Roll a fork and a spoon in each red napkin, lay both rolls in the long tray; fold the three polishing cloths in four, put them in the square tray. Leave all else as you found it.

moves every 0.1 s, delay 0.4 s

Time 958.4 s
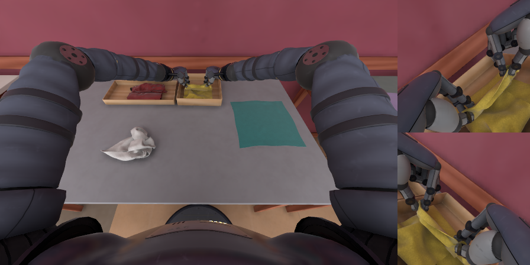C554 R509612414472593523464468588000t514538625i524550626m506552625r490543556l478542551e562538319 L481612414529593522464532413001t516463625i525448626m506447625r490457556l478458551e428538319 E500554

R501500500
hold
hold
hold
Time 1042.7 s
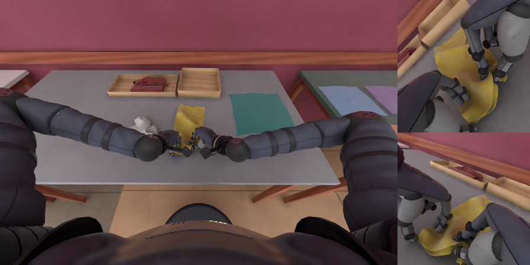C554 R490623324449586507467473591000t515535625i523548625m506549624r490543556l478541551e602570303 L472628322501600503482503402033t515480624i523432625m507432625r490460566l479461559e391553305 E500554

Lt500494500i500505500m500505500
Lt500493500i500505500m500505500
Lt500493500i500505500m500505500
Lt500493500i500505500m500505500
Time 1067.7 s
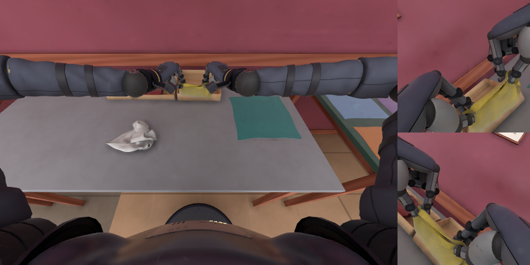C554 R505584372468584543468447579000t515536625i524549625m506549624r490543556l478541551e601536304 L479584372532584544468553421001t516466625i525450626m507451626r490457556l478458550e387532298 E500554

R500514481498499499500 L500514481497500501500
R500514481498499499500 L500515482
R500515482497500500500 L500516482498500501500
R500516482497500500500 L500516482497500500500
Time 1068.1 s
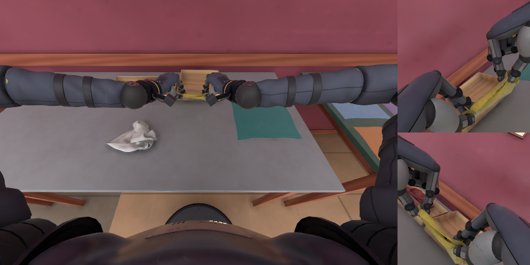C554 R505590364469586540469450581000t515536625i524549625m506549624r490543556l478541551e603538303 L479590364532586540468550419001t516466625i525450626m507451626r490457556l478458551e385534297 E500554

R501516482498500499500 L500516482497500500500
R500516482498500499500e500507501 L500515483498500501500e500506501
R500516482498500500500e500507501 L500515482498500501500e500506501
R500515482498500500500 L500516482498501500500e499508500
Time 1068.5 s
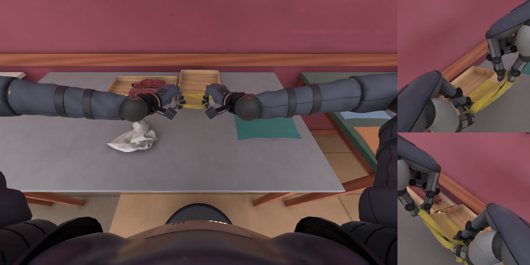C554 R505596355469588537468454583000t515536625i524549625m506549624r490543556l478541551e604541303 L479596355531588537467547418001t516466625i525450626m507451626r490457556l478458551e384537297 E500554

R500516482497500499500 L499516482497501500500e499510499
R500516482 L499516482497500501500
R500516482498500500500 L500516482498500501500
R500515482497500500500 L501515482498500501500
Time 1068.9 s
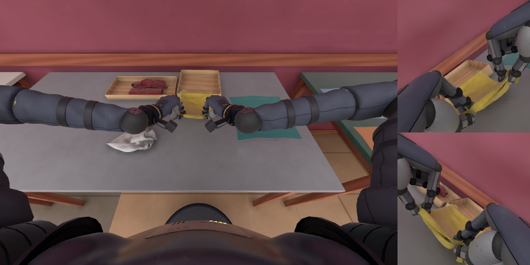C554 R505603347470589534468457584000t515536625i524549625m506549624r490543556l478541551e604545303 L479603347530589534468543416001t516466625i525450626m507451626r490457556l478458550e383541297 E500554

R500514482497500499500 L500514482497500500500
R500514481497499499500 L500514481497500500500
R500513480497500499500e498508501 L499514481497500501500e502506501
R500513480496500499500e497507502 L500513480496500501500
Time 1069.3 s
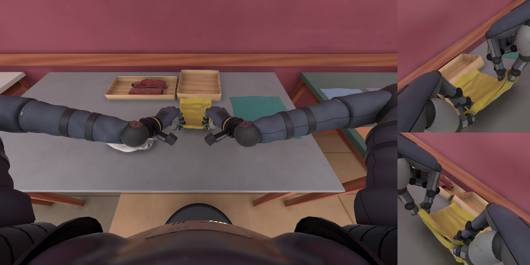C554 R505610339470590531468460586000t515536625i524549625m506549624r490543556l478541551e604550303 L479610339530590531467540414001t516466625i525450626m507451626r490457556l478458551e382546297 E500554

R500513480496500500500e496510501 L500513480496500501500
R500513480496500500500e497510501 L500513480496501501500e499516497
R500512481497500499500e497510501 L500513481496500501500e495521496
R499509485498500499500e497508502 L500510485
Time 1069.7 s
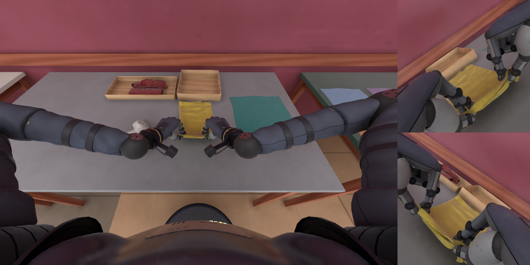C554 R505616331472592527468464588000t515536625i524549625m506549624r490543556l478541551e603554304 L479616331529592527467536413001t516466625i525450626m507451626r490457556l478458550e382549297 E500554

R500506490498499500500 L500506490499500500500
R500504495 L500503496499501500500
hold
hold
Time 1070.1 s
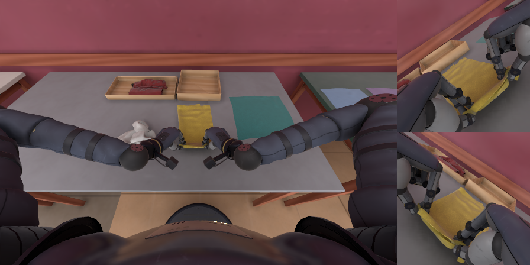C554 R505622322472594522468469590000t515536625i524549625m506549624r490543556l478541551e602559305 L479622322528594521467530410001t516466625i525450626m507451626r490457556l478458551e382556297 E500554

hold
R499501499504501498500 L501502498504499502500
R499502498507501496500 L502503497507499504500
R499502498505500497500 L501502498505500503500
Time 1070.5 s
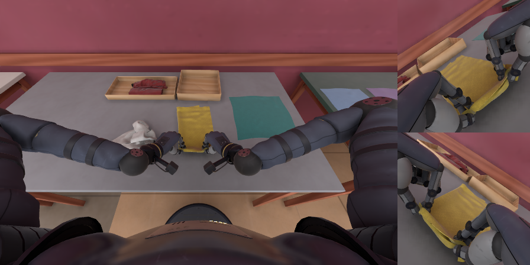C554 R505624320472594520467471590000t515536625i524549625m506549624r490543556l478541551e601560305 L479624320528594520467529410001t516466625i525450626m507451626r490457556l478458550e382558296 E500554

hold
hold
hold
Rm500498499 Lt500485496i497507497
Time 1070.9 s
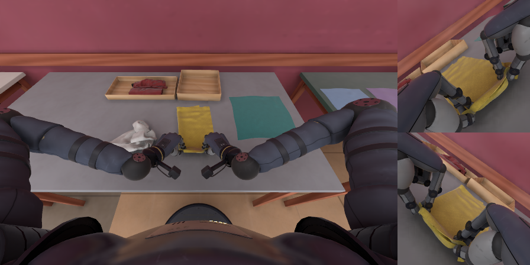C554 R505624319476593526467467588000t515536625i524549625m506549624r490543556l478541551e599562306 L479624319524593526467533412001t516466625i525450626m507451626r490457556l478458551e384560298 E500554

Rt500507497i500501500m500504500r500499502l500500501 Lt500492497i498500499m499499498r500501502l500501501
Rt500495499i501513502m501514501r500498505l501498506 Lt499503499i500489501m500487500r500501504l501502505
Rt500489499i501519500m500519501r500497507l501498507 Lt499510499i500482501m499481500r500502509l501503506
Rt500487500i501520500m500516501r500498507 Lt499512500i500484499m500482500r500501505l501501507
Rt500492500i500514499l500500503 Lt500508500i499490499m500491500
